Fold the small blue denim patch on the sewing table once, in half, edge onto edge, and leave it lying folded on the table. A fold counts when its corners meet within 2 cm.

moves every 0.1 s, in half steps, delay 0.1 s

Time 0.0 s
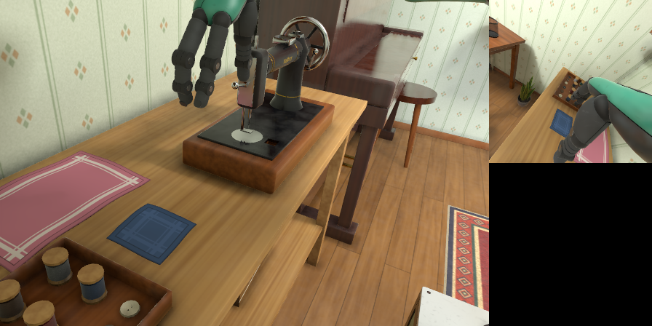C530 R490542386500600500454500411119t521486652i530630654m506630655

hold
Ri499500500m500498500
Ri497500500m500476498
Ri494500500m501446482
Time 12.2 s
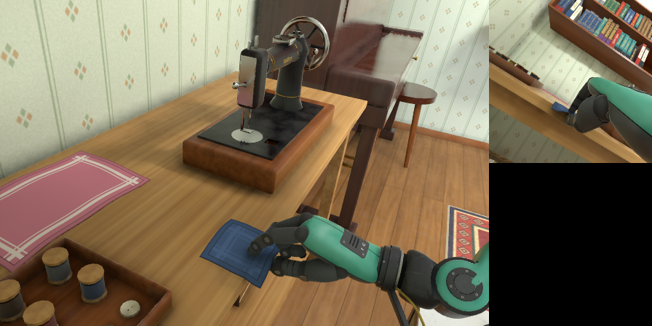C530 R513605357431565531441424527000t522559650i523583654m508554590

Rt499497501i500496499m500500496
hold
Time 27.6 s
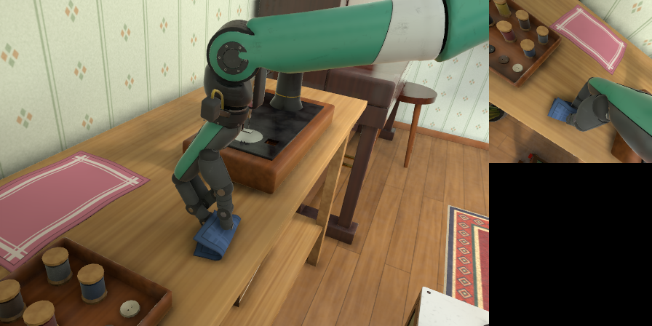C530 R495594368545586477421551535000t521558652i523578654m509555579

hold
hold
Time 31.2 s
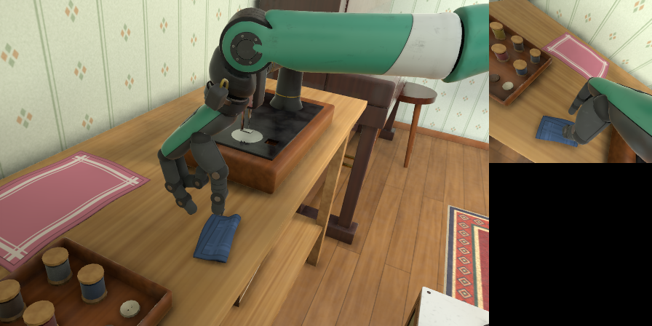C530 R485587372525595484413529538015t521533654i523583655m509554592

R507408498510500523500
R519404492509500525500
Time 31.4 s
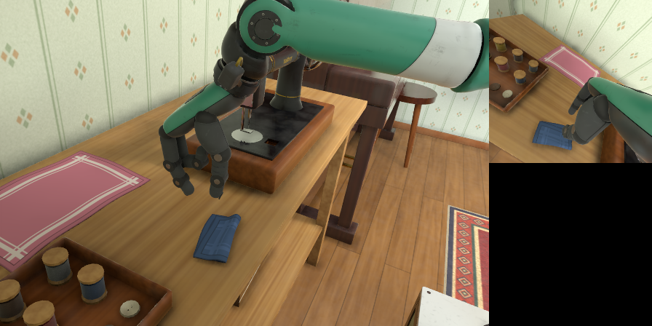C530 R484578372516598488410519540015t521533654i523583655m509554592

R527414488510500523500
R530430488508500519500
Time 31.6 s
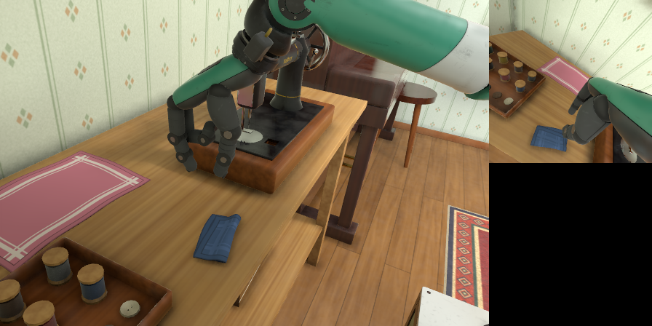C530 R487567371506599491409509540015t521533654i523583655m509554592

R519458492504498511500
hold
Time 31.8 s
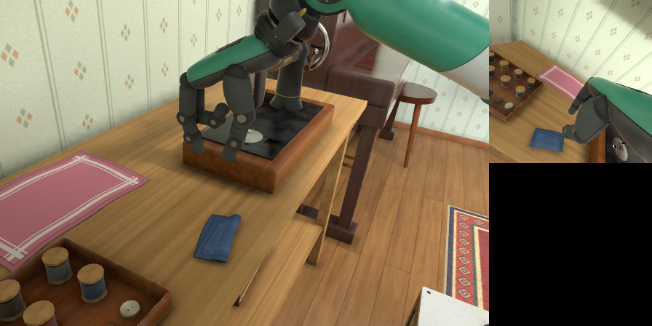C530 R489560370498600494408501540015t521533654i523583655m509554592

hold
hold
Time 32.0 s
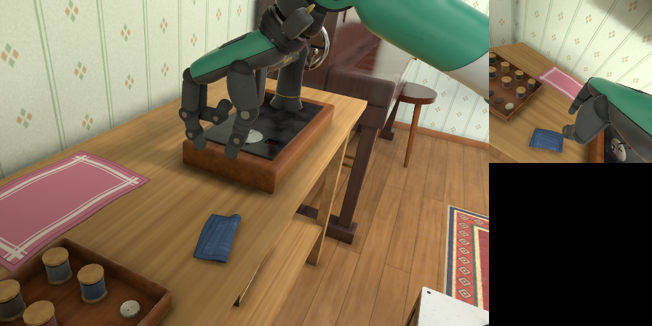C530 R489560370498600494408501540015t521533654i523583655m509554592

hold
hold
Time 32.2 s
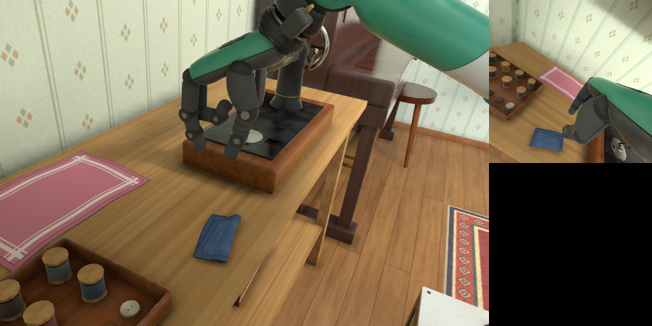C530 R489560370499600494408501540015t521533654i523583655m509554592

hold
hold
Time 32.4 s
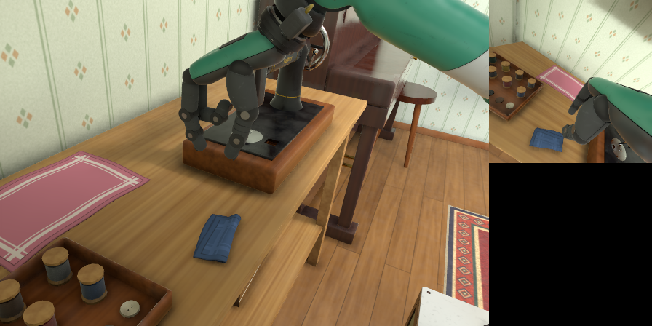C530 R489560370499600494408501540015t521533654i523583655m509554592

hold
hold
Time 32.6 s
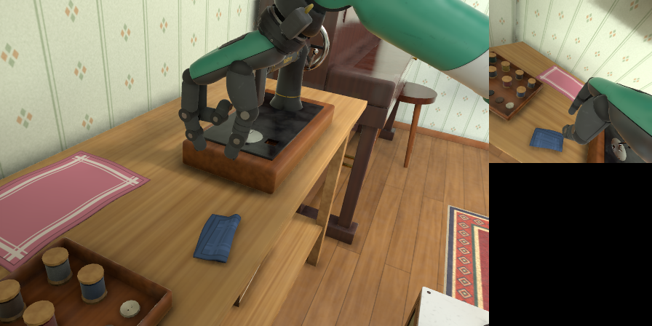C530 R489560370499600494408501540015t521533654i523583655m509554592

hold
hold
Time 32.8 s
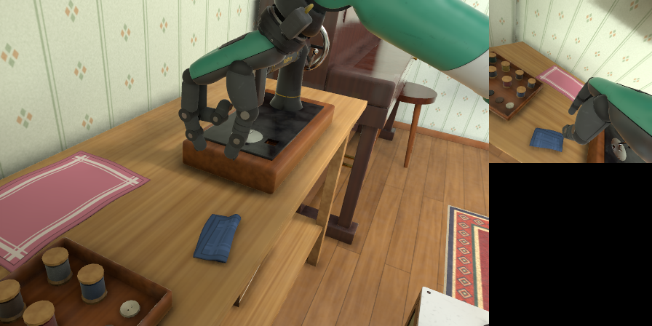C530 R489560370499600494408501540015t521533654i523583655m509554592

done
